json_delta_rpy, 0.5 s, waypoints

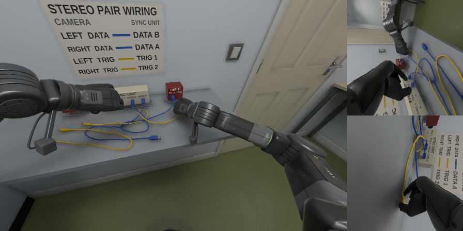R 580 -204 11, 66 -46 -59, 58 81 1, 12, tips 14 28 124, 15 66 125, 7 44 74, -10 40 66, -21 39 60. L 502 88 132, 71 0 -71, 0 100 1, 10, tips 15 -29 125, 15 -64 125, 6 -44 74, -10 -40 66, -21 -40 60. Base. Camera 128 -22 396, 73 -20 -65, -24 -97 2

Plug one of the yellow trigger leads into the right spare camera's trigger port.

{"right": {"position": {"x": -0.7, "y": 0.2, "z": -3.5}, "rotation": {"roll": -0.1, "pitch": 0.5, "yaw": 0.1}, "grip": 0.00, "thumb": {"thumb_x": 1.3, "thumb_y": 9.1, "thumb_z": 0.1}, "index": {"index_x": 1.0, "index_y": -9.2, "index_z": -0.1}, "middle": {"middle_x": -0.1, "middle_y": -0.2, "middle_z": -0.7}, "ring": {"ring_x": -0.1, "ring_y": 0.8, "ring_z": -0.7}, "little": {"little_x": 0.2, "little_y": 0.0, "little_z": 0.0}}, "left": {"position": {"x": 0.1, "y": 0.1, "z": 0.1}, "thumb": {"thumb_x": -0.1, "thumb_y": -0.5, "thumb_z": -0.4}, "index": {"index_x": -0.7, "index_y": -1.0, "index_z": 0.2}, "middle": {"middle_x": 0.1, "middle_y": 0.1, "middle_z": -0.5}, "ring": {"ring_x": -0.1, "ring_y": 0.0, "ring_z": 0.1}, "little": {"little_x": 0.2, "little_y": 0.1, "little_z": -0.5}}}
